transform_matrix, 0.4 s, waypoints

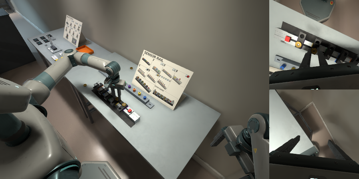R 525 -499 245, 0 0 -100, -65 -76 0, 128. L 526 161 79, -1 0 -100, -53 85 0, 26. Base. Camera 174 -387 814, 48 51 -71, 71 -70 -1
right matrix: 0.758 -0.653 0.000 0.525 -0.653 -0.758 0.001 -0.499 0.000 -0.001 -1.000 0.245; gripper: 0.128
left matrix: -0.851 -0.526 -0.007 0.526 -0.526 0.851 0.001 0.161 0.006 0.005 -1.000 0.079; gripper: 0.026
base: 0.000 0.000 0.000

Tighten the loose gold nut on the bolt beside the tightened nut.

right matrix: 0.758 -0.653 0.000 0.525 -0.653 -0.758 0.000 -0.499 0.000 0.000 -1.000 0.244
left matrix: -0.904 0.428 0.002 0.526 0.428 0.904 -0.003 0.162 -0.003 -0.002 -1.000 0.078; gripper: 0.018
